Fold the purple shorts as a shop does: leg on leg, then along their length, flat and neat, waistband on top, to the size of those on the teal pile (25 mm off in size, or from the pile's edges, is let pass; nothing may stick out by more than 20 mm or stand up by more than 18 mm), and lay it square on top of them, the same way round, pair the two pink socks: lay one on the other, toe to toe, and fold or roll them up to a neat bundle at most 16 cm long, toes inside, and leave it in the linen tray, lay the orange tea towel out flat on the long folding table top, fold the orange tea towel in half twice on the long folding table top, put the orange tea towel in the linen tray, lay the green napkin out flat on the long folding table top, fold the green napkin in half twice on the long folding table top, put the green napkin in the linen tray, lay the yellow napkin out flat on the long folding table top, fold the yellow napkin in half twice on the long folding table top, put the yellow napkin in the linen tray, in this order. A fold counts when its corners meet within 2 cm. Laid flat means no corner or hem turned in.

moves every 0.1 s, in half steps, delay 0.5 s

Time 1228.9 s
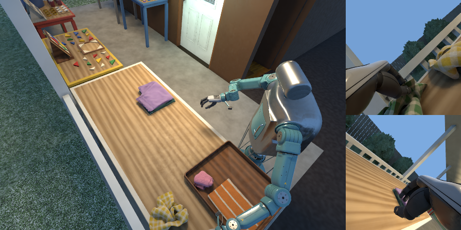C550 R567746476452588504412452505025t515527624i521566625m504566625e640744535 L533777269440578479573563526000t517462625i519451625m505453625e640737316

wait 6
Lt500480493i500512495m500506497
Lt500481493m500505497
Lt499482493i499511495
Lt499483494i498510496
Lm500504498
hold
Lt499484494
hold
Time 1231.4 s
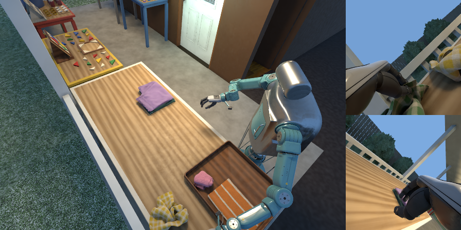C550 R567746476452588504412452505025t515527624i521566625m504566625e640744535 L533775269440578479573563526000t518463626i522452625m505455625e642735314

L502488501
L502488501
L500488500
L500488500
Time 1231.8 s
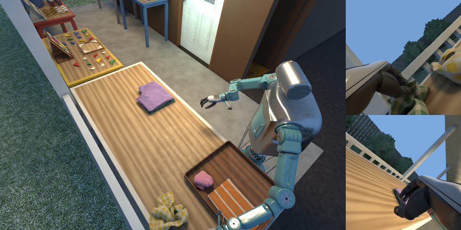C550 R567746476452588504412452505025t515527624i521566625m504566625e640744535 L533772269440578479573563526000t518463626i522452625m505455625e643732313

L502488501
L502488501
L502490501
L500488500
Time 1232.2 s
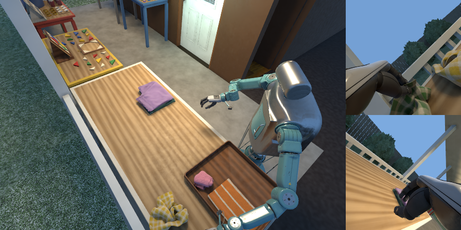C550 R567746476452588504412452505025t515527624i521566625m504566625e640744535 L533770270440578479573563526000t518463626i522452625m505455625e644729311

L500488500
L501488498
L501486498
L502486501
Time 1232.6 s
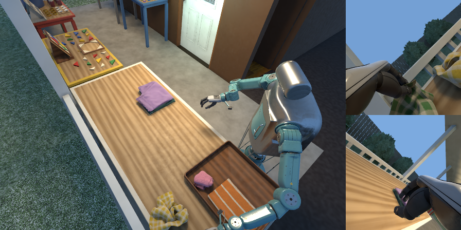C550 R567746476452588504412452505025t515527624i521566625m504566625e640744535 L533768270440578479573563526000t518463626i522452625m505455625e644726309

L502488501
L500488500
L500486500
L502488501
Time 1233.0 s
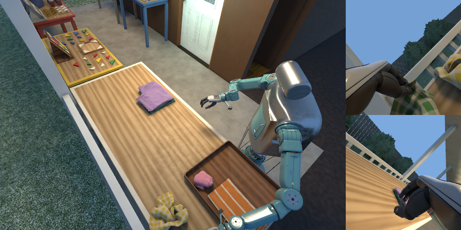C550 R567746476452588504412452505025t515527624i521566625m504566625e640744535 L534765270440578479573563526000t518463626i522452625m505455625e645723308

L502488501
L500488500
L500488500
L502488501
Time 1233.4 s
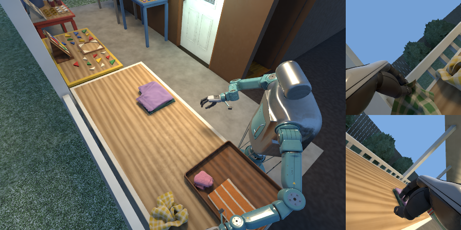C550 R567746476452588504412452505025t515527624i521566625m504566625e640744535 L534762270440578479573563526000t518463626i522452625m505455625e645720307

L500488503
L499490502
L500488500
L502488501
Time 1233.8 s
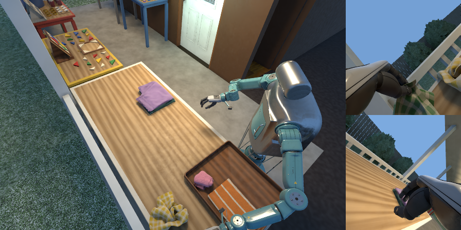C550 R567746476452588504412452505025t515527624i521566625m504566625e640744535 L534760270440578479573563526000t518463626i522452625m505455625e646718306

L502490501
L502490501
L502490501
hold
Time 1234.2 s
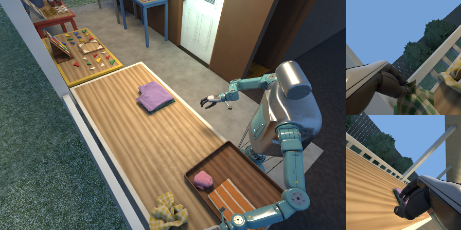C550 R567746476452588504412452505025t515527624i521566625m504566625e640744535 L534757270440578479573563526000t518463626i522452625m505455625e646715305

L499498502
hold
hold
hold
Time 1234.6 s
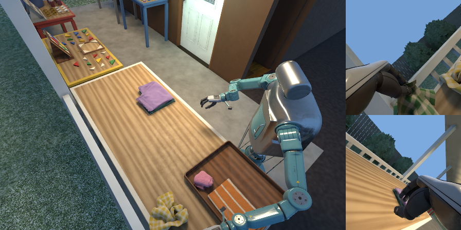C550 R567746476452588504412452505025t515527624i521566625m504566625e640744535 L534755270440578479573563526000t518463626i522452625m505455625e647712305

hold
hold
L504486498
L506474499
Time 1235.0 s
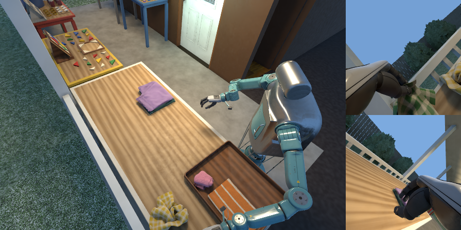C550 R567746476452588504412452505025t515527624i521566625m504566625e640744535 L534755271440578479573563526000t518463626i522452625m505455625e647712305

L504462501
L506454502
L508448503
L509446504
L508444503
L509444502500498500500
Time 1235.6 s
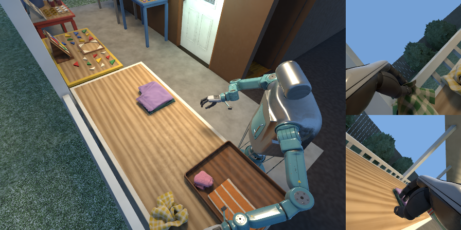C550 R567746476452588504412452505025t515527624i521566625m504566625e640744535 L535751270440578479573563526000t518463626i522452625m505455625e648708304

L509448502
L508448503
L509448502
L509448504500502500500
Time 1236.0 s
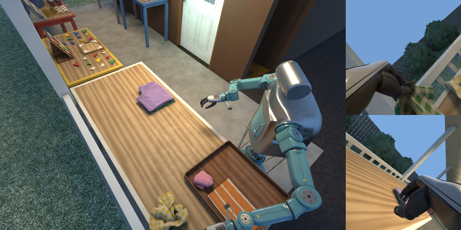C550 R567746476452588504412452505025t515527624i521566625m504566625e640744535 L536741271440578479573563526000t518463626i522452625m505455625e652703303

L511450506
L510452507499502502500e509510502
L508452509
L508452509500502500500e502512501
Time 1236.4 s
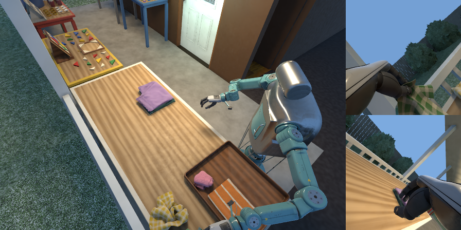C550 R567746476452588504412452505025t515527624i521566625m504566625e640744535 L538729272441578479573563527000t518463626i522452625m505455625e655703302

L510450507500502500500
L510446507e499512502
L508448509
L508448509500502500500e490512503
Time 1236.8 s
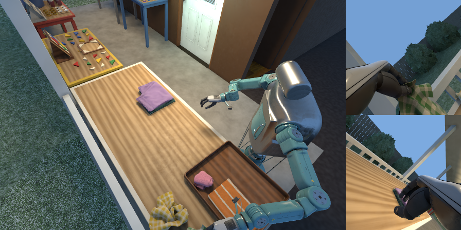C550 R567746476452588504412452505025t515527624i521566625m504566625e640744535 L540719273440577479573563525000t518463626i522452625m505455625e658704302

L508446509
L510446507500502503500
L508450509
L507450508500502500500
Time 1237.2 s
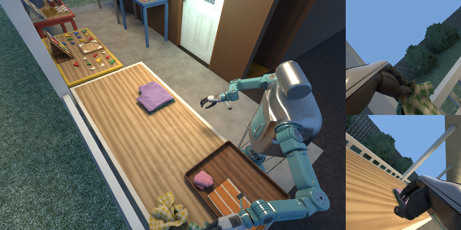C550 R567747476452588504412452505025t515527624i521566625m504566625e640744535 L542708275440577480573564525000t518463626i522452625m505455625e657706302

L508448509500502500500
L508448509
L507460508
L505472504
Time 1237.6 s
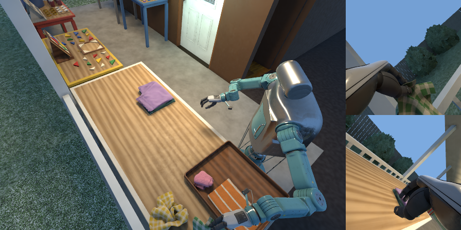C550 R567746476452588504412452505025t515527624i521566625m504566625e641743535 L544697276439577481573564524000t518463626i522452625m505455625e655706303

L503486502
hold
L500500500499502502500
hold
